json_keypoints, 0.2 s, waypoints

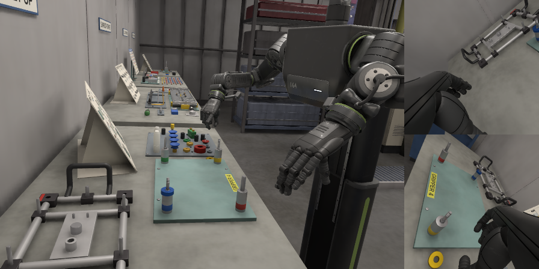R 313 -276 980, 0 1 -100, 72 69 1, 27, tips 14 12 91, 13 66 91, 5 37 62, -8 34 56, -18 33 50. L 398 365 1061, 0 0 -100, -100 0 0, 81, tips 13 10 103, 18 -89 104, 3 -90 105, -11 -90 102, -24 -88 86. Base. Camera 753 758 1283, -35 -90 -28, -94 34 6
{"right": {"points": [313.0, -278.0, 1099.6, 296.4, -292.6, 979.3, 330.3, -260.3, 979.8], "thumb": [13.6, 12.2, 90.8], "index": [13.1, 66.4, 91.2], "middle": [5.1, 36.6, 62.4], "ring": [-8.4, 33.8, 55.6], "little": [-18.1, 32.6, 50.2]}, "left": {"points": [397.9, 364.8, 1180.8, 347.4, 364.8, 1060.9, 448.0, 364.9, 1060.7], "thumb": [12.7, 10.4, 103.3], "index": [17.7, -89.0, 104.3], "middle": [3.3, -89.5, 105.3], "ring": [-10.5, -90.1, 102.1], "little": [-23.6, -87.9, 85.7]}, "base": [0.0, 0.0, 0.000]}

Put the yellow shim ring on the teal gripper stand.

{"right": {"points": [312.1, -276.5, 1077.2, 293.7, -288.4, 956.9, 333.2, -263.2, 957.5], "thumb": [13.6, 12.0, 90.8], "index": [13.2, 66.6, 91.2], "ring": [-8.4, 33.9, 56.0], "little": [-17.7, 32.5, 50.0]}, "left": {"points": [397.9, 364.8, 1180.7, 347.3, 364.8, 1060.8, 447.9, 364.8, 1060.6]}}
